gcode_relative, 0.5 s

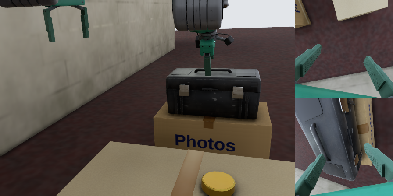R 163 -505 505, 23 -43 -88, -42 77 -48, 94. L 330 -2 664, 0 0 -100, 0 100 0, 104. Base. Camera -458 389 722, 71 -63 -31, -68 -74 -6

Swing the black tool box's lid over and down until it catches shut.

T1 G91 G1 X-0.6 Y0.7 Z1.8 A0.3 B-0.1 C0.0 S94.4
